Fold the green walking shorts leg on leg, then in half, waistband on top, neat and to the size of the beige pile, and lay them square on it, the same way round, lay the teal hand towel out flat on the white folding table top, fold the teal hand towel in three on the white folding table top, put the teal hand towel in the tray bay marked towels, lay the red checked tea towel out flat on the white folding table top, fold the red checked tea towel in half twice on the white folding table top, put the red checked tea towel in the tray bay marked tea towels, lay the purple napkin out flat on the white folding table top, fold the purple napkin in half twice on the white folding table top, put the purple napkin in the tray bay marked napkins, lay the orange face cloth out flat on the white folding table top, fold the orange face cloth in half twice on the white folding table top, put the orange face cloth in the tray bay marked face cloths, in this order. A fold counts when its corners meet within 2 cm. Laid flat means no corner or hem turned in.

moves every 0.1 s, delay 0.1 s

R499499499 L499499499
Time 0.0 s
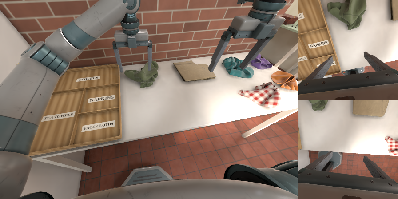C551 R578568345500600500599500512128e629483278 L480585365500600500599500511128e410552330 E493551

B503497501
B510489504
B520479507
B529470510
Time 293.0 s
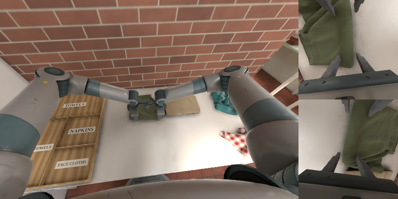C551 R514687358499599514489486598066e588579339 L473686356498599514511514402066e405573326 E493551

R500516499 L499517501
R500511499 L499512500
R500506499 L500507500
L500503499
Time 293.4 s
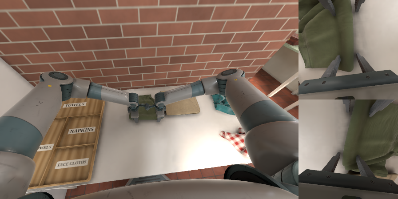C551 R514691358499599514489486598066e588582338 L472691356499599514511514402066e405577326 E493551

L500501499
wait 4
L500500500
hold
hold
hold
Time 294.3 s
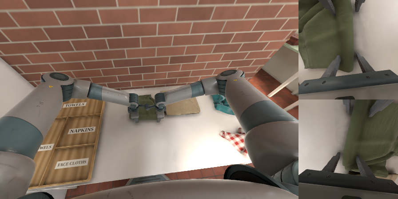C551 R514691358499599514489486598066e588583338 L472691357499599514511514402066e406577326 E493551

R500500501500500500492 L499500501501500500492
R500499502501500500484 L499501502501500500484
R500499504502500500500 L499500503502500500500
R499499504502500500490 L499500503502500501490
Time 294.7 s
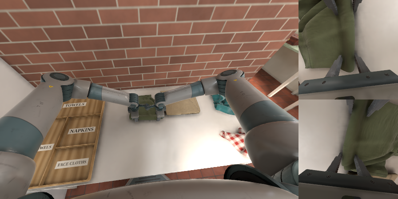C551 R514691359499599515489485598050e588583338 L472692357499599515511515402050e406578326 E493551

R499499504503500500500 L498499503503500501500
R499499504502500501492 L498500503502500501492
R499499505503500501500 L498500504502500500500
R500500506502500500491 L498500504502500500491
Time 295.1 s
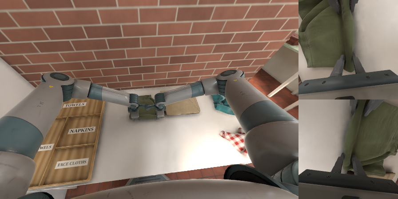C551 R514691360498598517489483598033e588583338 L472691359498598518511518402033e406578326 E493551

R499500506503500500500 L499499504503500500500
R499500505503500500492 L499499504503500500490
R500500504 L500499504
R500500504502500500491 L500500505502500500492
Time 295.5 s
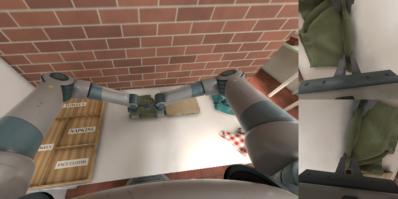C551 R514691362498598520489480597017e588583339 L472691360498598520511520403016e406578326 E493551

R501500505502500500500 L500500505502500501500
R500501505503500500494 L499501504503500501494e504500501
R500501505503500500494 L499502504503500501494e504500501
R500501504503500500494 L499502504503500500495
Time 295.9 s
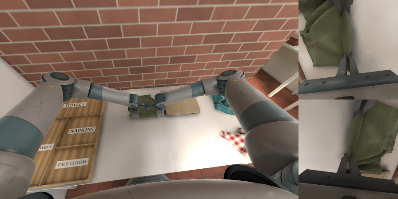C551 R514691364498597523489477597011e588583339 L472691362497597523511523403009e406577326 E493551

R500501503502500500494 L499502503502500500495
R500501502501500500495
hold
hold
hold
